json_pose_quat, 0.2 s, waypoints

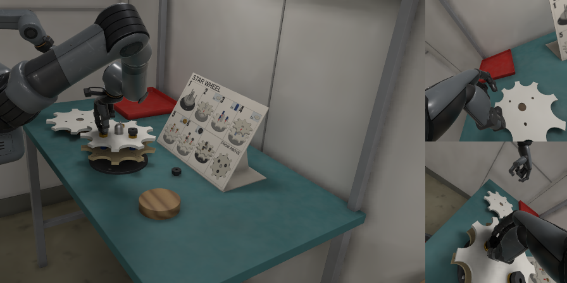R 420 -11 1000, -1 0 -100, 26 97 0, 27, tips 16 25 124, 26 69 125, 6 68 125, -13 40 67. L 467 336 1064, 4 -13 -99, -97 -25 -1, 21, tips 17 -21 107, 26 -72 109, 6 -44 75, -13 -40 67. Base. Camera -221 -1126 1539, 66 63 -41, 72 -69 9
{"right": {"position": [0.420, -0.011, 1.000], "rotation": [0.002, -0.129, -0.992, 0.001], "gripper": 0.027, "thumb": [0.016, 0.025, 0.124], "index": [0.026, 0.069, 0.125], "middle": [0.006, 0.068, 0.125], "ring": [-0.013, 0.040, 0.067]}, "left": {"position": [0.467, 0.336, 1.064], "rotation": [0.040, 0.788, -0.611, 0.058], "gripper": 0.021, "thumb": [0.017, -0.021, 0.107], "index": [0.026, -0.072, 0.109], "middle": [0.006, -0.044, 0.075], "ring": [-0.013, -0.040, 0.067]}, "base": [0.000, 0.000, 0.000]}

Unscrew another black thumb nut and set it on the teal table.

{"right": {"position": [0.420, -0.012, 0.998], "rotation": [0.003, -0.112, -0.994, 0.001], "gripper": 0.010, "thumb": [0.018, 0.043, 0.118], "index": [0.025, 0.060, 0.122], "middle": [0.006, 0.060, 0.121], "ring": [-0.013, 0.040, 0.064]}, "left": {"position": [0.467, 0.336, 1.065], "middle": [0.006, -0.044, 0.074]}}
